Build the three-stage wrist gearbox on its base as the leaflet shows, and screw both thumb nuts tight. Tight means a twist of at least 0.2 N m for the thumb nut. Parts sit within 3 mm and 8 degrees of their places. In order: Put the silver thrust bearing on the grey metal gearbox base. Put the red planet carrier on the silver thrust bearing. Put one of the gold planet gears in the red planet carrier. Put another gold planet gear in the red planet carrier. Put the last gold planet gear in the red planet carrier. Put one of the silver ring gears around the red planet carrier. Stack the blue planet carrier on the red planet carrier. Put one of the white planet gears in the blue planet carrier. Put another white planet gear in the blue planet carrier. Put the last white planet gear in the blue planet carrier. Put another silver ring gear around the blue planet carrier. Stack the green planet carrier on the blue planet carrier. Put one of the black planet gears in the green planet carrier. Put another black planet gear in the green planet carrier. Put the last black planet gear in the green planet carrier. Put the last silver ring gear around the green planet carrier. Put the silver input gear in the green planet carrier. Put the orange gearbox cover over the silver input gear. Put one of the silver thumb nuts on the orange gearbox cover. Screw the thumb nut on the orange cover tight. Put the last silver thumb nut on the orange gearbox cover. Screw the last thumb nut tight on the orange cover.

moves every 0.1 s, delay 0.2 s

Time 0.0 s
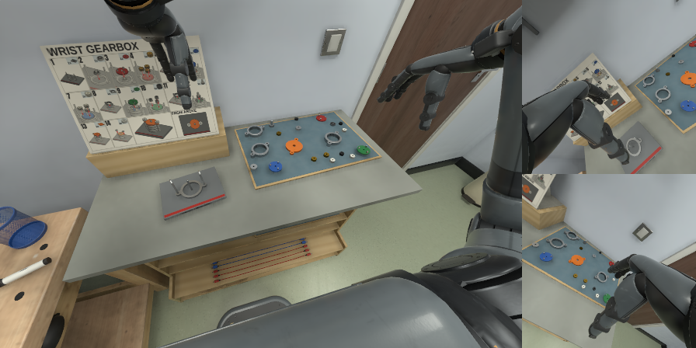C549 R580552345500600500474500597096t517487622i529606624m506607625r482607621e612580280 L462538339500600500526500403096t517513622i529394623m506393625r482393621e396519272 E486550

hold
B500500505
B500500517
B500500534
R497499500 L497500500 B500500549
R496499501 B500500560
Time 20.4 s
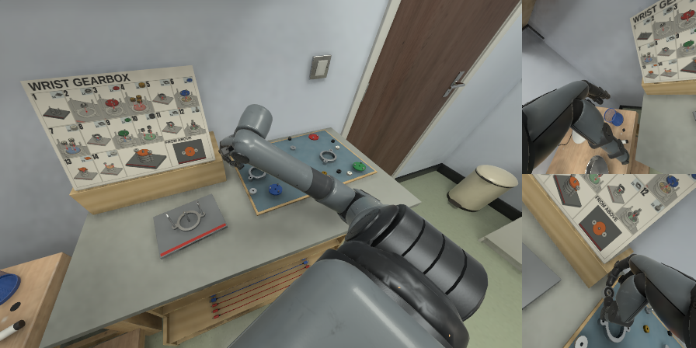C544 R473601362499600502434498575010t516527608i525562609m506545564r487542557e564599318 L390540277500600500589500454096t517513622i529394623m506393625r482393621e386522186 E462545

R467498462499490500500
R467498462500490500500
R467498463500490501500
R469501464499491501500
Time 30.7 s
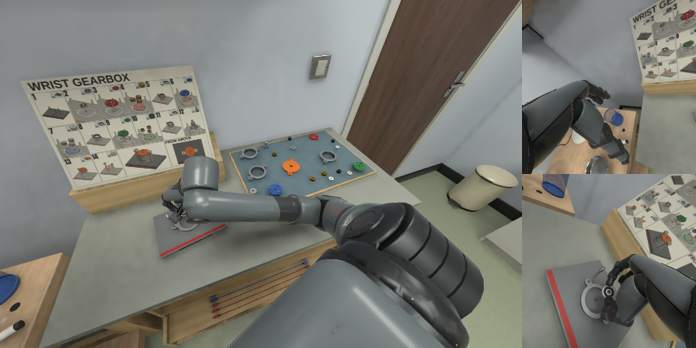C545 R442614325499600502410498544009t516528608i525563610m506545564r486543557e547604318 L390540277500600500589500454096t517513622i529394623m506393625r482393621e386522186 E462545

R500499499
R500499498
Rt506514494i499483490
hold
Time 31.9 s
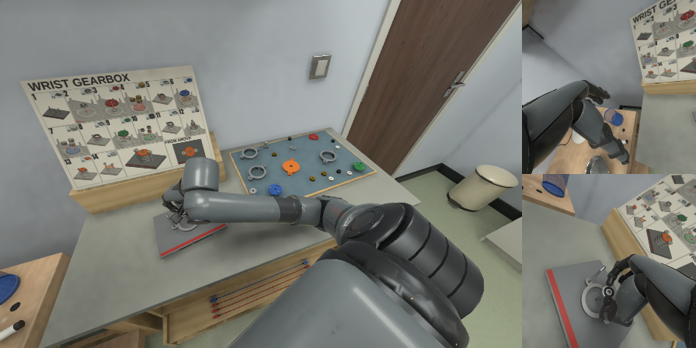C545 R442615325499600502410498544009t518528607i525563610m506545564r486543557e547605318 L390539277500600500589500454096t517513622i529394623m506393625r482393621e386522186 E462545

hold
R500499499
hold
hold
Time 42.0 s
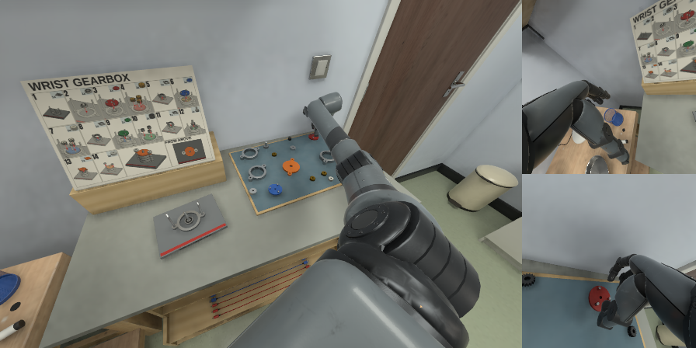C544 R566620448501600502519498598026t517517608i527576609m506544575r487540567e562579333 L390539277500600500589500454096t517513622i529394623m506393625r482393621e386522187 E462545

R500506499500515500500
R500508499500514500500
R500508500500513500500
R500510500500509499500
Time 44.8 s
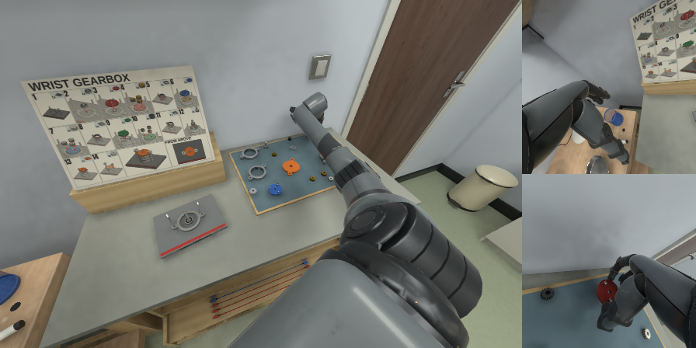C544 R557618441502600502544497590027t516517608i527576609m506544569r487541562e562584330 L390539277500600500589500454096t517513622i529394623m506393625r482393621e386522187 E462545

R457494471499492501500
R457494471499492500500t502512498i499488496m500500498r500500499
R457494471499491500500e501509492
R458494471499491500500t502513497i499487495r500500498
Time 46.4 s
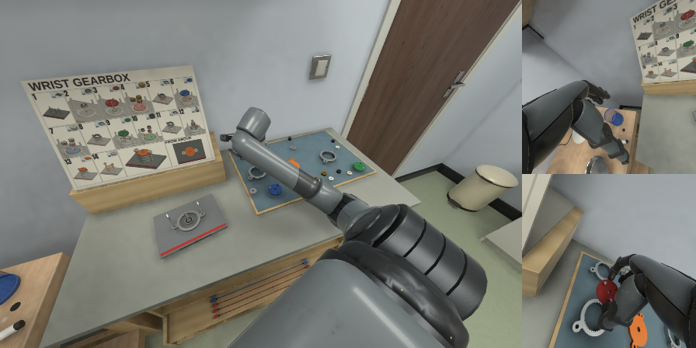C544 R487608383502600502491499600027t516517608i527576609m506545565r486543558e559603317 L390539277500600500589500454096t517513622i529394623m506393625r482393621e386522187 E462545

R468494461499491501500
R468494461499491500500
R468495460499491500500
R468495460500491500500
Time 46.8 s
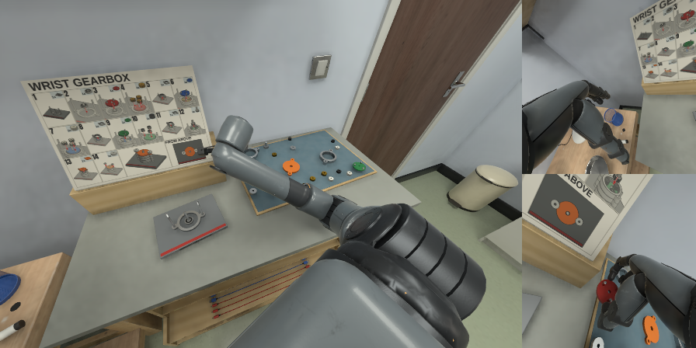C544 R475606368502600501479499598027t516517608i527576609m506545565r486543558e553604317 L390540277500600500589500454096t517513622i529394623m506393625r482393621e386522186 E462545

R468496460500491500500
R469495460499491500500
R470495461499492500500
R470496461499492500500e474499501
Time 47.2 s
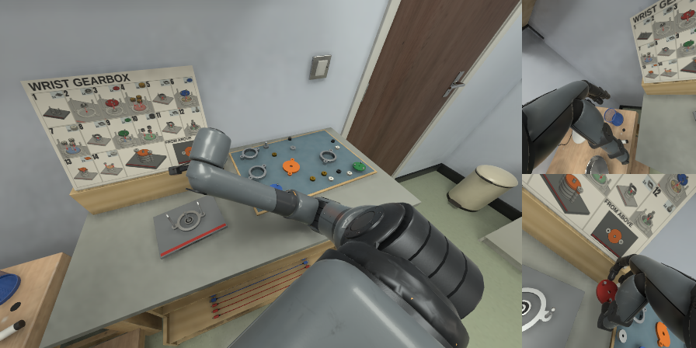C544 R459604348502600502464499593027t516517608i527576609m506545565r486543558e544606317 L390540277500600500589500454096t517513622i529394623m506393625r482393621e386522186 E462545

R471500463499492500500e476499500
R473504466499493500500e479501497
R480510475499494500500
R489516485500494500500
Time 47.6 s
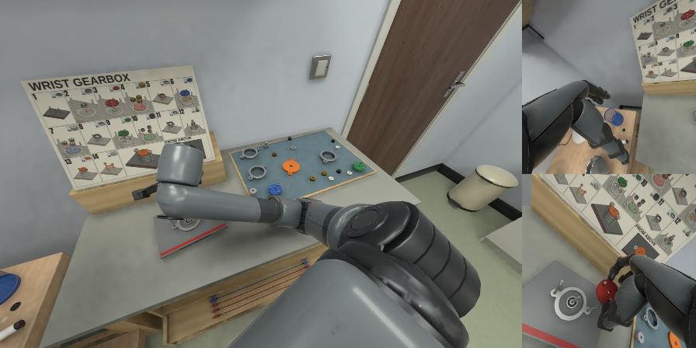C544 R447603331502600501453500588027t516517608i527576609m506545565r486543558e533606317 L390539277500600500589500454096t517513622i529394623m506393625r482393621e386522187 E462545

R496520493500496500500
R499520498
R500513500t505517495m500500499r500500499
R500505500
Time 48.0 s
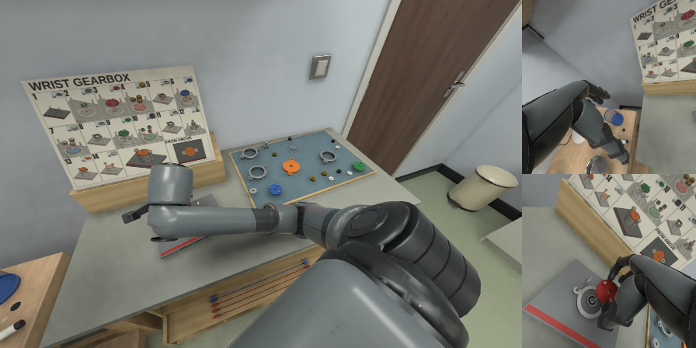C544 R442610325503600501447500585027t516517608i527576609m506545565r486543558e531607315 L390539277500600500589500454096t517513622i529394623m506393625r482393621e386522187 E462545

R500501500
hold
R501500500500500501500
R501501500499500503500
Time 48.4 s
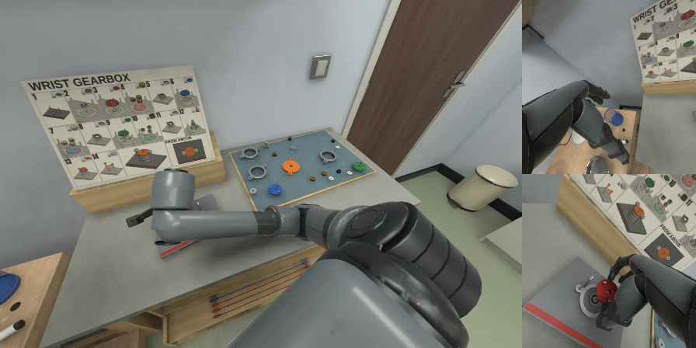C544 R442613325503600501447500585027t518517609i527576609m506545564r486543557e533608314 L390539277500600500589500454096t517513622i529394623m506393625r482393621e386522187 E462545

R501502500498500505500
R501502500498500505500
R501502500
R501503500
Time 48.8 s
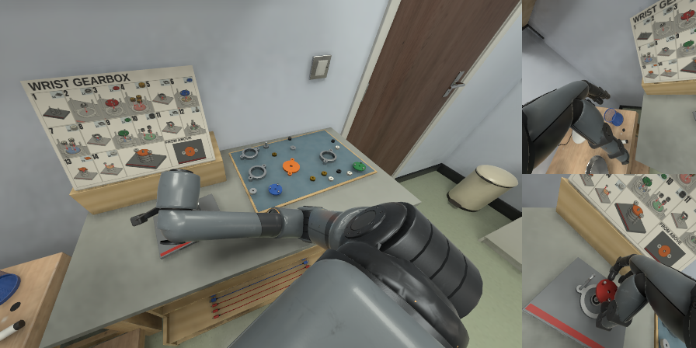C544 R442613325498600499447499585027t518517609i527576609m506545564r486543557e535609313 L390539277500600500589500454096t517513622i529394623m506393625r482393621e386522186 E462545

R500503500
R500504500
R500505500
R500505500
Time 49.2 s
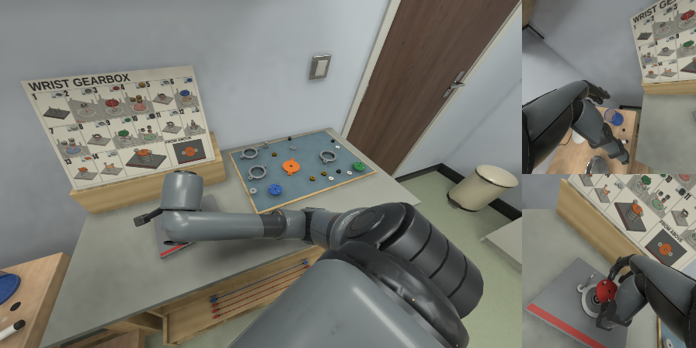C544 R442615325496600499447499585027t518517609i527576609m506545564r486543557e537610312 L390539277500600500589500454096t517513622i529394623m506393625r482393621e386522187 E462545

R500505500
R500506500
R500506500
R500506500
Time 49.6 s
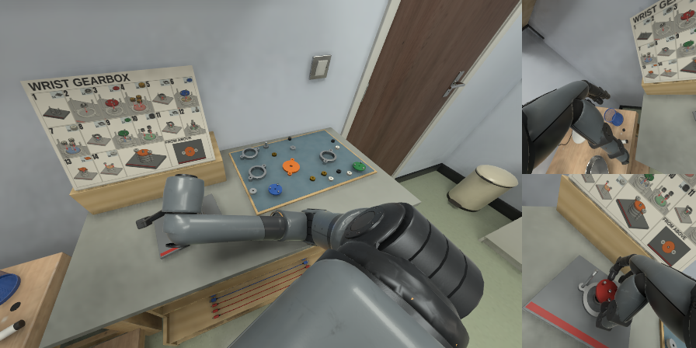C544 R442617325496600499447499585027t518517609i527576609m506545564r486543557e538610312 L390539277500600500589500454096t517513622i529394623m506393625r482393621e386522187 E462545

R500506500
R500505500
R500505500t502517495
R500506500
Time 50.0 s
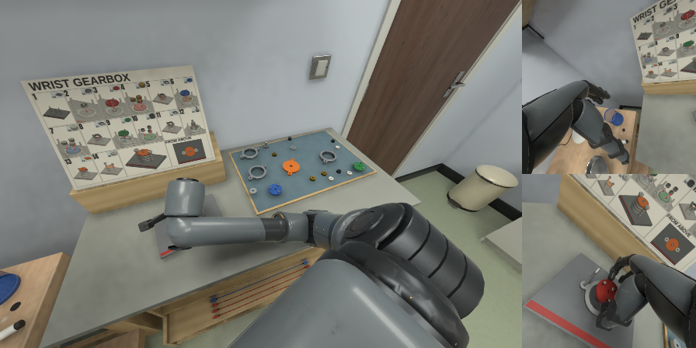C544 R442619325497600499447499585027t518517609i527576609m506545564r486543556e539611311 L390539277500600500589500454096t517513622i529394623m506393625r482393621e386522187 E462545

R500506501
R500505501
R500505500
R500506500
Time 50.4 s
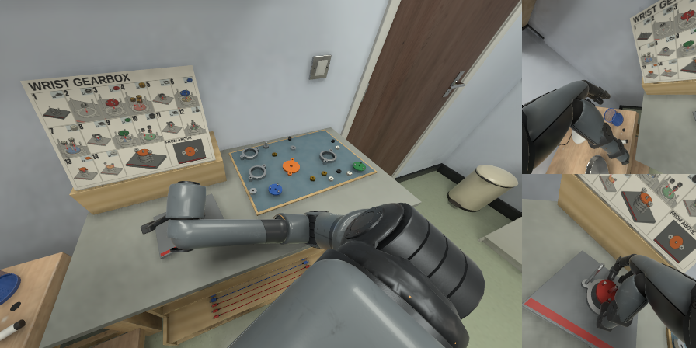C544 R442622325497600499447499585027t517517609i527576609m506545564r486543556e540611310 L390539277500600500589500454096t517513622i529394623m506393625r482393621e386522187 E462545

R500506501
R500505500
R500503500
R500498501
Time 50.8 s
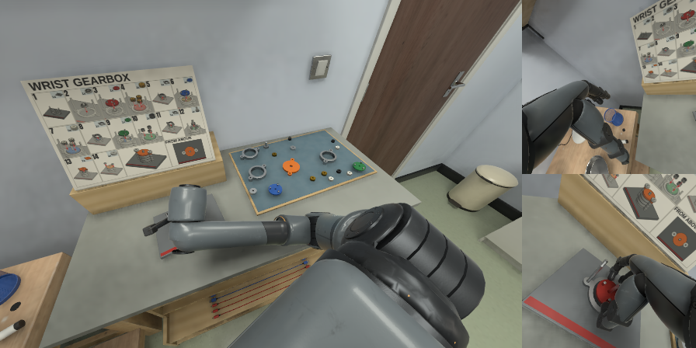C544 R442624325497600499447499585027t517517609i527576609m506545564r486543556e541612310 L390539277500600500589500454096t517513622i529394623m506393625r482393621e386522187 E462545

hold
R500498500
hold
hold
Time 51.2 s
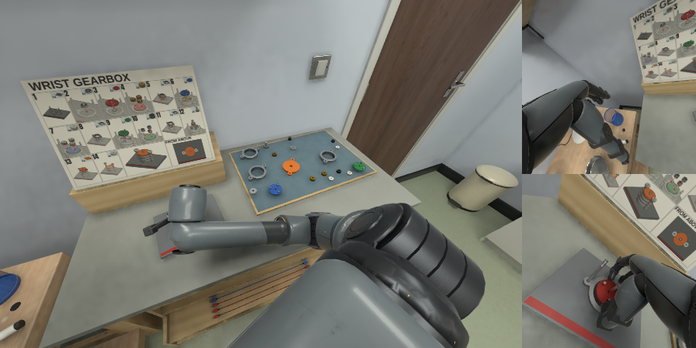C544 R442624325497600499447499585027t517517609i527576609m506545564r486543557e541612310 L390539277500600500589500454096t517513622i529394623m506393625r482393621e386522187 E462545

hold
R500500500
R500502500
hold
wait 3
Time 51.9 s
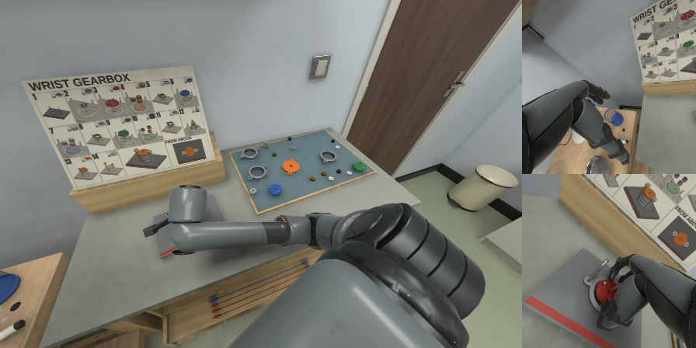C544 R442625325496600499447499585027t517517609i527576609m506545564r486543557e541612309 L390539277500600500589500454096t517513622i529394623m506393625r482393621e386522187 E462545

Rt502513497i499487496
Rt501505499i500495499
Rt500499500i500501500
Rt500498500i500502500
Rt500498500i500503500
Rt500497501i500503502
Rt500496502i500503503
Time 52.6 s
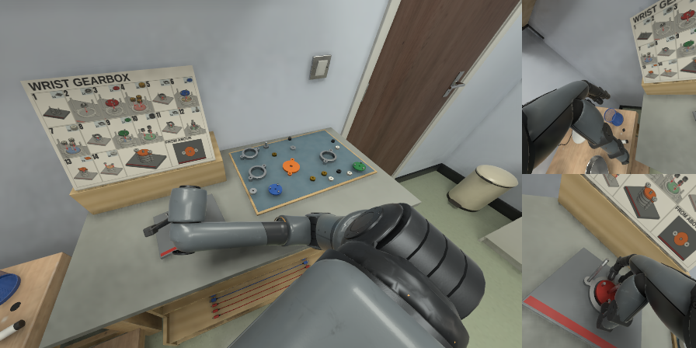C544 R442625325497600499447499585029t517516609i527577610m506545564r486543556e541612309 L390539277500600500589500454096t517513622i529394623m506393625r482393621e386522187 E462545

Rt500497502i500502502
hold
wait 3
R500498500 L500498500
R500492500e501491500 L500491500e500491500
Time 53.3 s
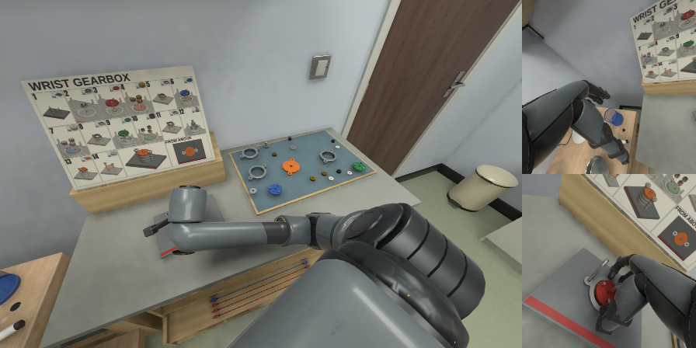C544 R442625325496600499447499585034t517512611i527580612m506545564r486543556e541612309 L390539277500600500589500454096t517513622i529394623m506393625r482393621e386522187 E462545

R500483500e501482500 L501483500e500482500
R501477500e500478500 L501477500e500478500
R501474500e498479501 L501474499e500478502
R500475500e498479501 L500475500e500479501
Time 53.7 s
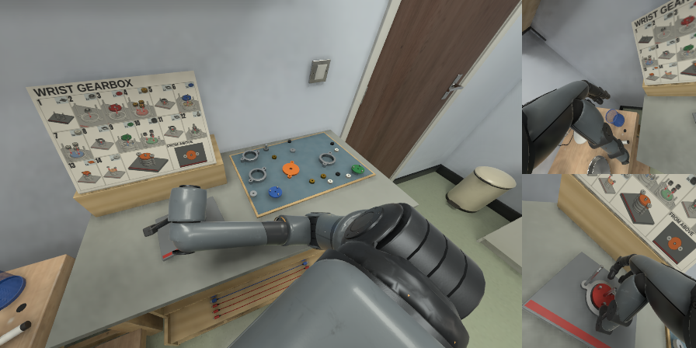C545 R442624325496600499447499585034t517512611i527580612m506545564r486543557e541613309 L390539277500600500589500454096t517513622i529394623m506393625r482393621e386523187 E462545

R500479500m500499504r500499503e500480500 L500479501e500480500
R500483500m500499507r500499505e501481499 L500483500e500481499
R500489500m500498507r500500506e503482499 L500489500e500483498
Rm500500506r500499506e502490499
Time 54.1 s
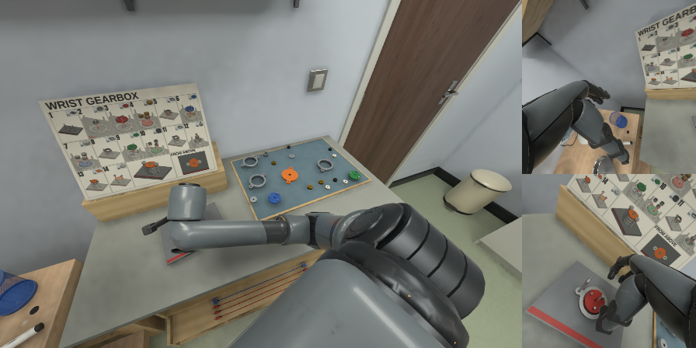C544 R442623325496600499447499585034t517512611i527580612m506544565r487542558e540613310 L390538277500600500589500454096t517513622i529394623m506393625r482393621e386523187 E462545

Rm500500505r500499505
Rt500501500
Rr500499502
R500499500
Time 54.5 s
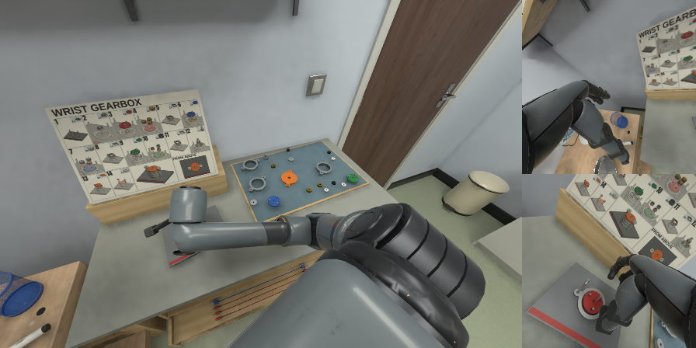C544 R442625325496600499447499585033t517512611i527580612m506543573r487541565e541612309 L390540277500600500589500454096t517513622i529394623m506393625r482393621e386522186 E462545

R501495501501499499500t500505497i499495497
R504486504502499498500t500510497i499489497
R509481511503499497500t500511497i499489497
R518484521503498497500t501504498i500496498
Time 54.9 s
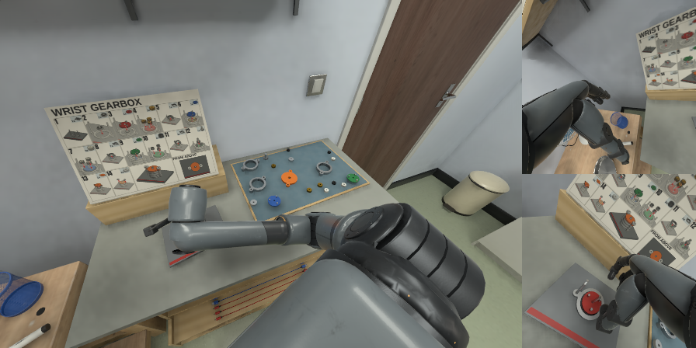C544 R443624325498600500447499585029t517515609i527578611m506544574r487540566e541612310 L390540277500600500589500454096t517513622i529394623m506393625r482393621e386522186 E462545

R526490530503498496500t500498500i500499500
R531498536503498496500t500500501i500498500
R532503538504498496500t500501501
R533505538504498496500t500504500i500498500e534488505
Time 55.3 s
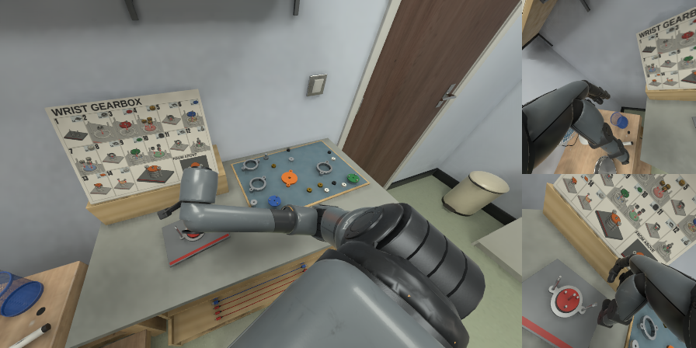C544 R451618336503600504444498583020t517521607i526571609m506544574r487540566e545609314 L390540278500600500589500454096t517513622i529394623m506393625r482393621e386522186 E462545

R533506538504498496500t501504498i500496499e533487504
R532507538505498496500t500501499i500500501e531487501
R532507538505498496500t500502499i500497499e529486499
R533506538504498496500t499500501i500502501
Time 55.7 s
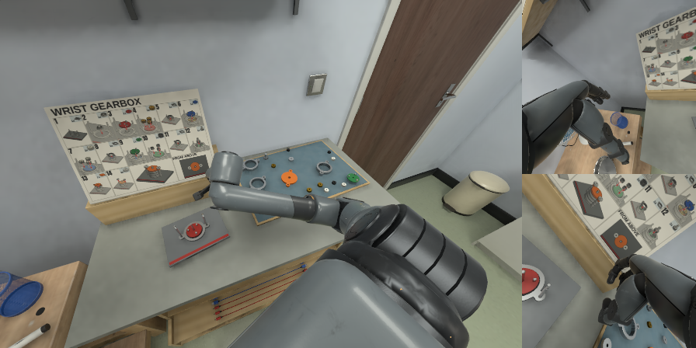C544 R464619351508599509442497581015t517524608i526568609m506544574r487540566e559604316 L390539277500600500589500454096t517513622i529394623m506393625r482393621e386522186 E462545

R533507538504498496500i500501500
R533507538505498496500
R533507539505499496500
R533507538505499496500
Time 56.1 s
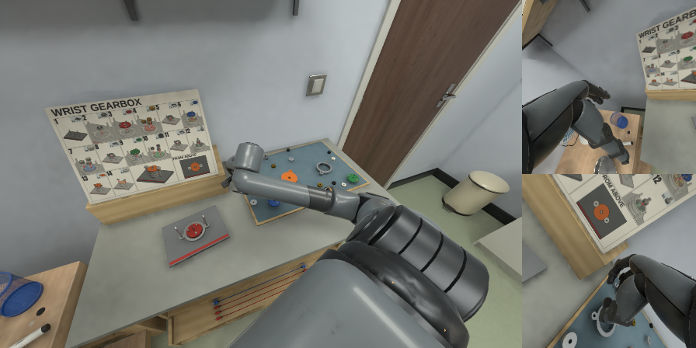C544 R480623371514598517439495579014t517525608i526568609m506544574r487540566e571598315 L390540277500600500589500454096t517513622i529394623m506393625r482393621e386522186 E462545

R532506538505498496500
R532507538505498496500e515486500
R533507538505498497500
R533508538504498497500
